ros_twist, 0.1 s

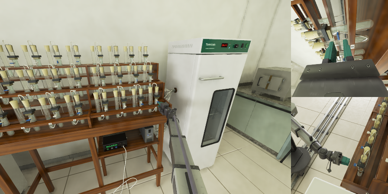R 882 -286 1224, 100 1 0, 0 0 -100, 22. Base. Head -19 22. Camera 43 140 1673, 88 -30 -37, -32 -95 0

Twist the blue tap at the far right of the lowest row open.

twist: {linear: {x: 0.000, y: 0.000, z: 0.000}, angular: {x: 0.00, y: 0.00, z: 0.00}}
gripper: {position: 0.022}
cmd_vel: {linear: {x: 0.000, y: 0.000}, angular: {z: 0.00}}
head: {pan: 0.00, tilt: 0.00}
